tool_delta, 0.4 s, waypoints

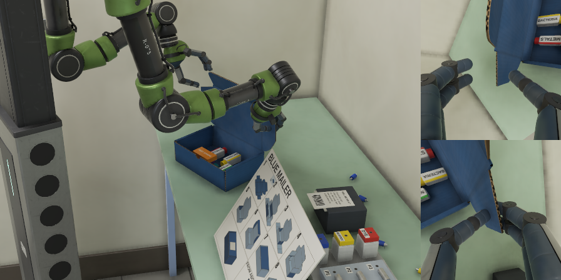R 182 855 1627, 22 78 59, 87 -43 25, 0, tips 0 -9 144, 12 5 146, -12 7 146. L -30 782 1848, 69 71 14, -54 63 -55, 49, tips 0 34 146, 12 -33 147, -12 -32 146. Base. Camera 1043, 0 48 87, 100 0 0

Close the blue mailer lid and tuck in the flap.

R500500500500500500500t500523487i500481490m500480489 L458481557490510486503t500502500i500499500m500499500
